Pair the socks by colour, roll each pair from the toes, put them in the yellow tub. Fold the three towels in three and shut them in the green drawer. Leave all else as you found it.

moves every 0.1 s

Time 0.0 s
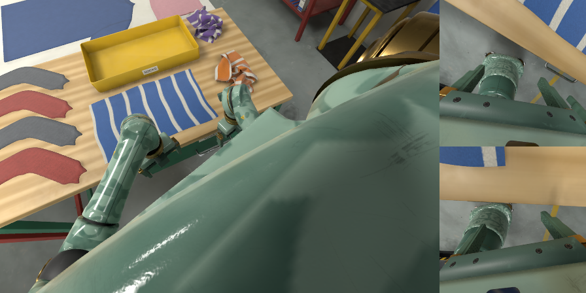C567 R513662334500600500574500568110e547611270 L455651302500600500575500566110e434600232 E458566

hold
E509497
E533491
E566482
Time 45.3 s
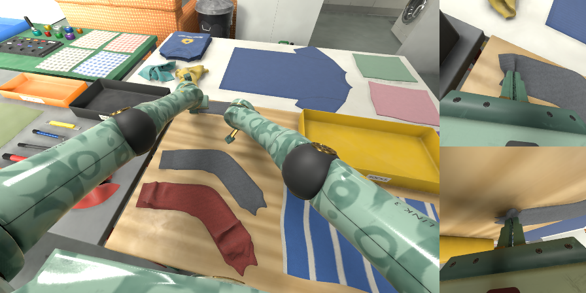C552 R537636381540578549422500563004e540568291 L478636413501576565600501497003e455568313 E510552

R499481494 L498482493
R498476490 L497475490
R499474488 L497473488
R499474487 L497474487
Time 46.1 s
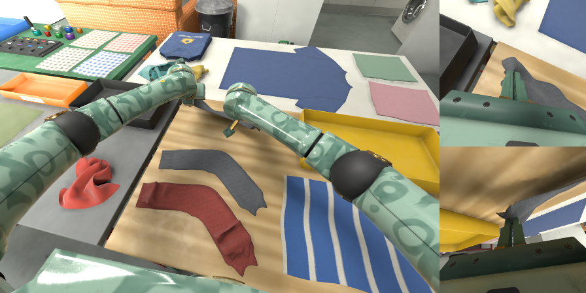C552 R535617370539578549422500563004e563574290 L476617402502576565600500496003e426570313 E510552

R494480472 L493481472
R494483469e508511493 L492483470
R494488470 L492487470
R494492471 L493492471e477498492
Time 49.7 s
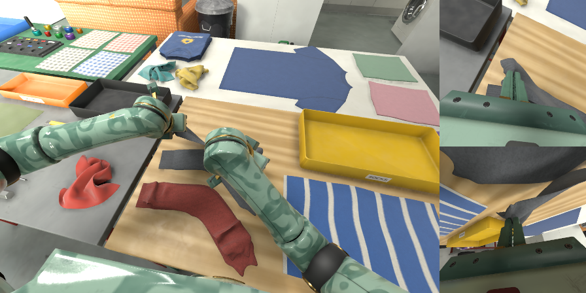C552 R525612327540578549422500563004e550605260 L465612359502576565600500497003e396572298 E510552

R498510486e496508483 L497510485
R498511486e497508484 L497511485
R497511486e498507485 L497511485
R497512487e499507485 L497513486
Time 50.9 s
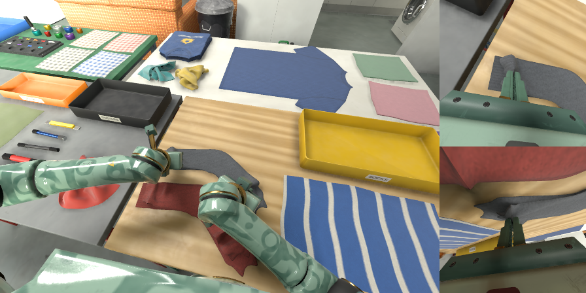C552 R522633312540577549422500563004e556612245 L461632343502576564600500497003e391578288 E510552

R499511497 L499512496
R500508499 L500508498
R500506500 L500506499
R500504500 L500504500
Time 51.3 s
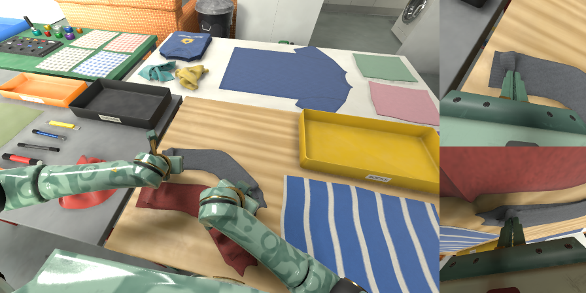C552 R522636312540577549422500563004e557612245 L461636342502576565600500497003e391580286 E510552

R500502499 L500502500
hold
L500501500
R500501500
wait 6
R502501498499500500509 L497501500500500500515
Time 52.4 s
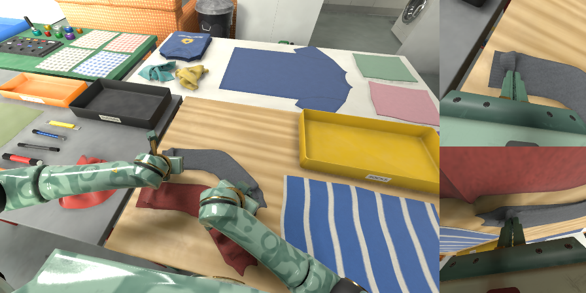C552 R522636312540577549422500563004e558612245 L461636342502576565600500497003e391580287 E510552

R504501496 L494501500500500500510
R504501496500500500500
L498501500
R501501500
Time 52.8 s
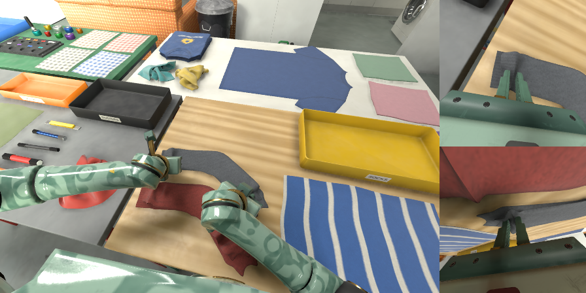C552 R523636311540577549422500563013e559612244 L459636342502576565600500497013e390579286 E510552

hold
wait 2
R503501498500500500510 L496501500499500500510
R505501496 L494501500
R504501497 L496501500
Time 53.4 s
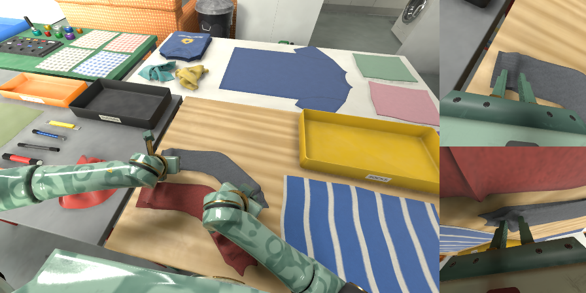C552 R524636310540577549422500563023e560612243 L458636342502576564600500497023e389578285 E510552

L498501500500500501500
hold
hold
hold
hold
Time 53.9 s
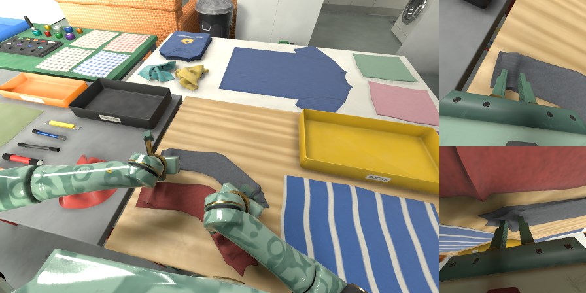C552 R524636310540577549422500563023e560613243 L458636342502576565600500496023e389578285 E510552

R503501498499500500510 L496501501500500500510
R506501496 L493501501
L495501500
hold
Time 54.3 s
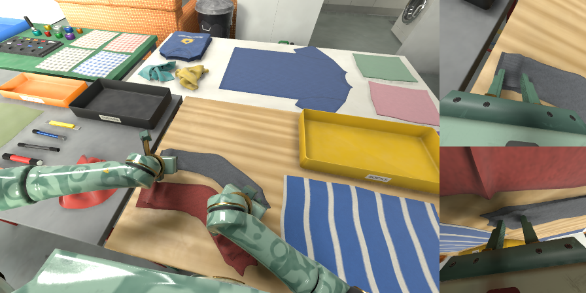C552 R526636309539578549422500563033e561613242 L456636342502576565600500496033e388578285 E510552

hold
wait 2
Re505498506
Re512494516
Re516492522
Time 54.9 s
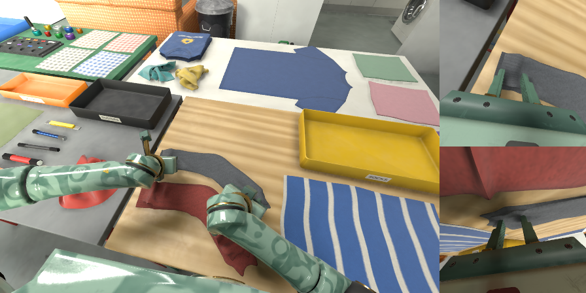C552 R526636309539578549422500563033e564612245 L456636342502576565600500496033e388578285 E510552

Re515490523
Re514489524
Re514487525
Re512486525
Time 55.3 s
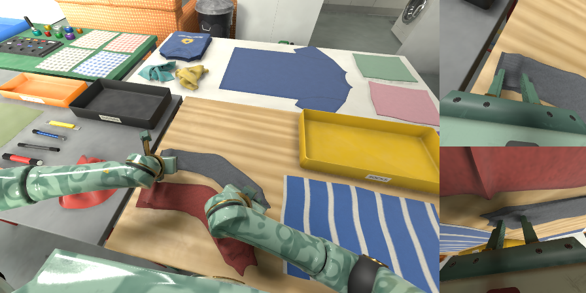C552 R526636309540577549422500563033e570607256 L456636342502576565600500496033e388578285 E510552

Re512483527
Re510480528
Re509477530
Re508473533
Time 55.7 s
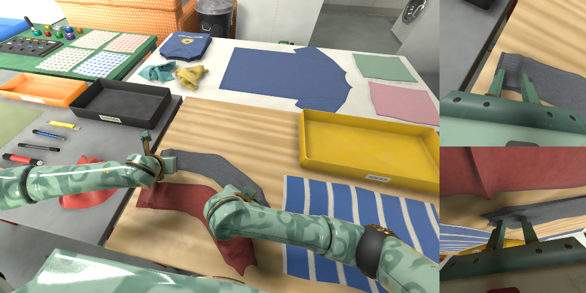C552 R526636309540577549422500563033e575599268 L456636342502576565600500496033e388578285 E510552

Re505468535
Re501464535
Re497461534
R500499500e494462530 L499500500
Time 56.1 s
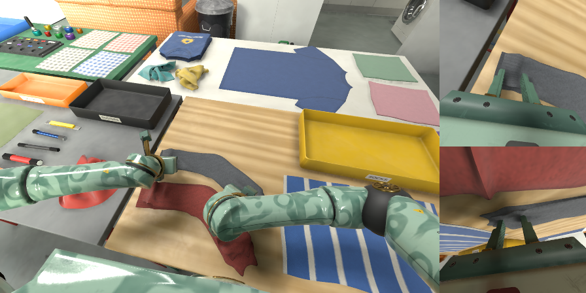C552 R526636308540577549422500563033e575583283 L456636342502576565600500496033e388578285 E510552

R501491500e495470521 L499492500
R501483499e497473516 L498484500
R501478498500500500500e497470516 L498478500
R503477498e497468515 L498476500
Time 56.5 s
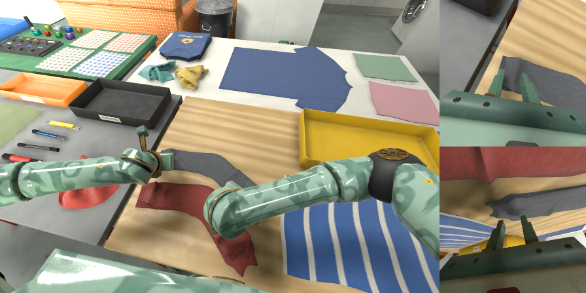C552 R527630308540578549422500563033e574570291 L455630342502576565600500496033e386575285 E510552

R507480498499501501500e504470511 L496477501498500500500
R512485498497502503500e515479504 L494481501496500500500
R520488498495503506500 L493482500494501501500
R528489497493504508500 L491482499492502501500
